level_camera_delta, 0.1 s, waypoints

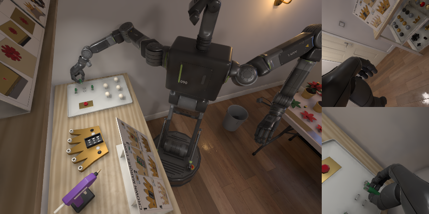R -542 787 909, -2 100 0, -88 -2 -48, 9, tips 15 34 124, 24 58 126, 6 59 125, -10 42 57, -22 41 51. L 580 734 442, 14 89 -43, 85 11 52, 60, tips 15 -9 124, 21 -84 125, 4 -84 125, -12 -85 122, -27 -84 111. Base. Camera 896, 4 75 66, 100 -5 0

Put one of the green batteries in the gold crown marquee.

R502472480499482500491t501513496i498492497m500496498r500501499l500501499 L499500500500500500500t500500500i500500500m500500500r500498500l499497498 B500501500
